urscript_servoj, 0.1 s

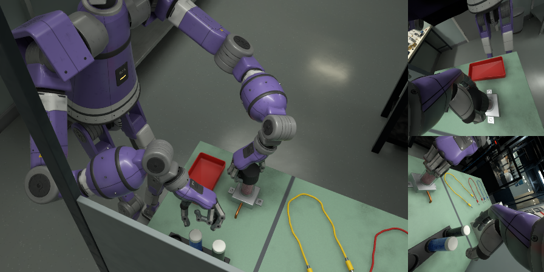R joints 40 42 -31 115 28 -78 1, 498 -222 207, 21 -34 -92, 86 52 0, 52, tips 15 14 124, 24 81 125, 7 81 125, -10 40 66. L joints 78 8 -69 51 83 -93 -103, 502 34 143, 20 16 -97, 76 60 26, 52, tips 15 -16 124, 21 -82 125, 4 -84 125, -12 -80 122. Torso joints 523. Base. Camera 770 -613 1137, -36 53 -77, 82 58 1
servoj([0.7051, 0.7284, -0.5381, 2.0039, 0.4845, -1.3606, 0.0162]) # right
rq_move(117) # right
set_thumb([0.015, 0.014, 0.124]) # right
set_index([0.024, 0.081, 0.125]) # right
set_middle([0.007, 0.081, 0.125]) # right
set_ring([-0.010, 0.040, 0.066]) # right
servoj([1.3578, 0.1474, -1.1966, 0.8849, 1.4434, -1.6262, -1.7965]) # left
rq_move(117) # left
set_thumb([0.015, -0.016, 0.124]) # left
set_index([0.021, -0.082, 0.125]) # left
set_middle([0.004, -0.084, 0.125]) # left
set_ring([-0.012, -0.080, 0.122]) # left
set_torso([0.523])
set_base([0.000, 0.000, 0.0000])

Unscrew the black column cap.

servoj([0.7056, 0.7288, -0.5372, 2.0029, 0.4858, -1.3596, 0.0152]) # right
rq_move(115) # right
set_thumb([0.015, 0.013, 0.124]) # right
set_ring([-0.010, 0.040, 0.067]) # right
servoj([1.3215, 0.1940, -1.1534, 0.9748, 1.4179, -1.5464, -1.5076]) # left
rq_move(157) # left
set_thumb([0.018, -0.048, 0.116]) # left
set_index([0.020, -0.061, 0.121]) # left
set_middle([0.004, -0.073, 0.123]) # left
set_ring([-0.012, -0.076, 0.122]) # left
set_base([0.000, 0.000, -0.0001])
